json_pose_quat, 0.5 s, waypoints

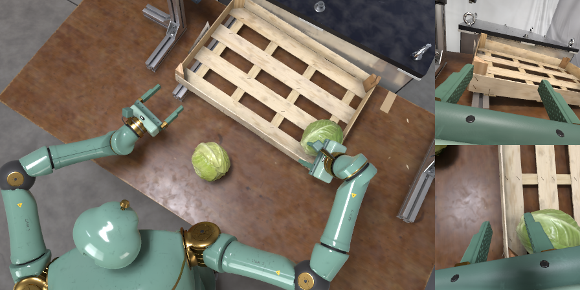R 390 -604 918, 51 23 -83, 73 -62 28, 48. L 668 -226 910, 54 -84 -1, -84 -54 -1, 96. Camera 192 -272 1912, 28 -7 -96, -23 -97 0
{"right": {"position": [0.390, -0.604, 0.918], "rotation": [0.015, 0.850, 0.437, 0.295], "gripper": 0.048}, "left": {"position": [0.668, -0.226, 0.910], "rotation": [0.337, 0.621, -0.344, 0.619], "gripper": 0.096}}

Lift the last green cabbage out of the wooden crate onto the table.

{"right": {"position": [0.380, -0.712, 0.897], "rotation": [0.128, 0.857, 0.448, 0.218]}, "left": {"position": [0.747, -0.248, 0.915], "rotation": [0.313, 0.636, -0.320, 0.629]}}
